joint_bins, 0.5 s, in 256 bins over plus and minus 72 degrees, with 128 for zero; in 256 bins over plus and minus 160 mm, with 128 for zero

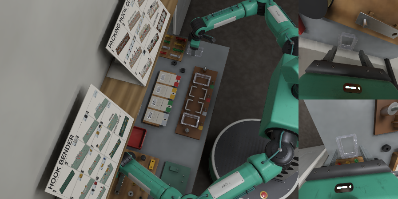R joints 54 59 -64 103 71 -88 40, 552 -361 34, 0 0 -100, -1 100 0, 74. L joints 79 50 -95 71 -114 50 -137, 786 451 55, 51 10 -86, -19 98 0, 74. Torso joints 597. Base. Camera 387 742 1755, 17 -38 -91, -95 -31 -4

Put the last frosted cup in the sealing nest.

128 128 128 128 128 128 128 171 125 122 128 117 131 124 123 171 128 128 128 128
